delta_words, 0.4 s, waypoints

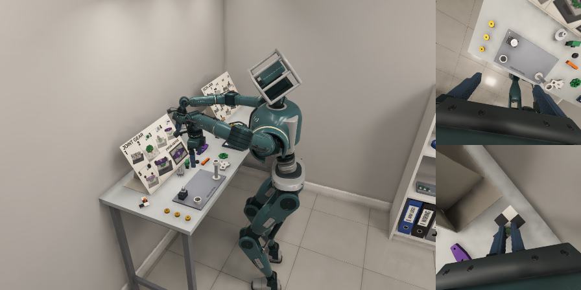R -295 1006 1809, -29 93 -22, -61 -1 79, 12. L -121 831 1240, 0 100 0, 20 0 98, 110. Base. Camera 1096, -1 52 85, 100 3 0

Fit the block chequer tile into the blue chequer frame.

R up 21 ccw 1 close 12 L right 0 B500500500
